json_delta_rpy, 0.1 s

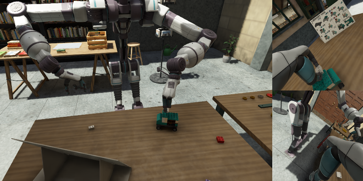R 276 -412 144, 1 0 -100, -2 100 0, 59, tips 21 4 153, 21 112 154, 9 55 92. L 640 101 156, 0 0 -100, -85 52 -1, 12, tips 23 -36 152, 23 -81 154, 9 -55 78. Base. Camera 1313 -267 723, -83 23 -52, 27 96 -1

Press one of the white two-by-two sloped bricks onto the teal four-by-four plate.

{"left": {"position": {"x": -0.3, "y": 7.4, "z": -4.6}, "rotation": {"roll": 0.0, "pitch": -0.2, "yaw": 1.3}, "grip": 0.00, "thumb": {"thumb_x": -1.4, "thumb_y": 0.8, "thumb_z": 0.5}, "index": {"index_x": 0.0, "index_y": 0.9, "index_z": 0.0}}}
